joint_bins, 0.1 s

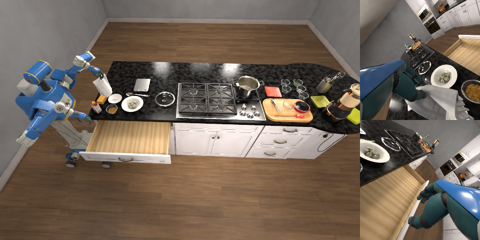R joints 54 98 -20 120 -89 84 -136, 482 -318 1177, 0 0 -100, 100 -1 0, 50, tips 15 14 124, 21 79 125, 4 79 125. L joints 94 69 -42 119 78 -101 67, 501 142 1257, 18 0 -98, -98 0 -18, 5, tips 7 -33 125, 21 -50 125, 4 -55 126. Torso joints 579. Base. Camera 1284 -1189 2349, -1 61 -79, 100 2 -1

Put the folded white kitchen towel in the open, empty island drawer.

128 128 128 128 128 128 128 134 128 128 128 128 128 128 128 128 128 128 128 128 128 128 128 128 0 128 128 128 128 128 128 128 128 128 128 129 125 128
